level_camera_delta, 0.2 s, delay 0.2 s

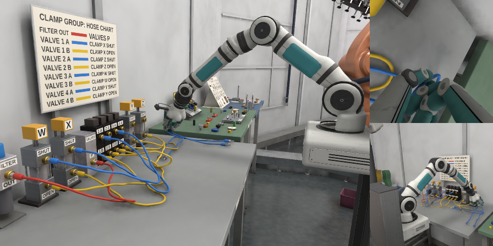R -82 329 1350, -37 85 38, 60 -9 79, 14, tips 0 -9 147, -20 6 93, 15 22 146, -7 7 148, 12 4 124. Base. Camera 393, 0 22 98, 100 -1 0

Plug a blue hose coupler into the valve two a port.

R496520499496500496486t500505497i500500500m500500500r502496498l500500500 B500500500
